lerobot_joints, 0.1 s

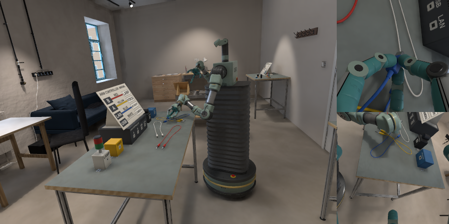R joints 53 43 -22 129 -100 93 -130, 379 -84 340, 3 87 -49, 100 -3 1, 142, tips 0 -82 147, 71 41 147, -71 41 147. L joints 7 22 -7 119 17 -139 -73, 412 470 55, 24 81 -53, 32 45 83, 10, tips 0 17 148, 10 3 145, -11 2 145. Torso joints 421. Base. Camera -360 1867 546, 47 -84 -27, -88 -46 -9
{"right_j1.pos": 53.2, "right_j2.pos": 43.2, "right_j3.pos": -22.4, "right_j4.pos": 129.1, "right_j5.pos": -100.4, "right_j6.pos": 92.8, "right_j7.pos": -130.1, "right_grip.pos": 100, "right_thumb_x.pos": 0.0, "right_thumb_y.pos": -81.8, "right_thumb_z.pos": 146.7, "right_index_x.pos": 70.7, "right_index_y.pos": 40.8, "right_index_z.pos": 146.7, "right_middle_x.pos": -70.7, "right_middle_y.pos": 40.8, "right_middle_z.pos": 146.7, "left_j1.pos": 7.0, "left_j2.pos": 22.1, "left_j3.pos": -7.3, "left_j4.pos": 119.5, "left_j5.pos": 17.0, "left_j6.pos": -139.1, "left_j7.pos": -72.9, "left_grip.pos": 7, "left_thumb_x.pos": 0.0, "left_thumb_y.pos": 17.3, "left_thumb_z.pos": 148.3, "left_index_x.pos": 10.3, "left_index_y.pos": 3.2, "left_index_z.pos": 145.2, "left_middle_x.pos": -11.2, "left_middle_y.pos": 2.5, "left_middle_z.pos": 145.3, "t1.pos": 421.2, "forward.pos": 0.0, "left.pos": 0.0, "turn_left.pos": 0.0}

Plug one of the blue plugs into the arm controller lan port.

{"right_j1.pos": 53.2, "right_j2.pos": 43.2, "right_j3.pos": -22.4, "right_j4.pos": 129.1, "right_j5.pos": -100.4, "right_j6.pos": 92.8, "right_j7.pos": -130.1, "right_grip.pos": 100, "right_thumb_x.pos": 0.0, "right_thumb_y.pos": -81.8, "right_thumb_z.pos": 146.7, "right_index_x.pos": 70.7, "right_index_y.pos": 40.8, "right_index_z.pos": 146.8, "right_middle_x.pos": -70.7, "right_middle_y.pos": 40.8, "right_middle_z.pos": 146.8, "left_j1.pos": 4.1, "left_j2.pos": 30.2, "left_j3.pos": -9.9, "left_j4.pos": 122.6, "left_j5.pos": 20.6, "left_j6.pos": -140.8, "left_j7.pos": -81.9, "left_grip.pos": 15, "left_thumb_x.pos": 0.0, "left_thumb_y.pos": 13.0, "left_thumb_z.pos": 147.1, "left_index_x.pos": -18.9, "left_index_y.pos": 10.1, "left_index_z.pos": 123.7, "left_middle_x.pos": 17.7, "left_middle_y.pos": 8.5, "left_middle_z.pos": 125.3, "t1.pos": 421.2, "forward.pos": -0.1, "left.pos": 0.1, "turn_left.pos": 0.0}
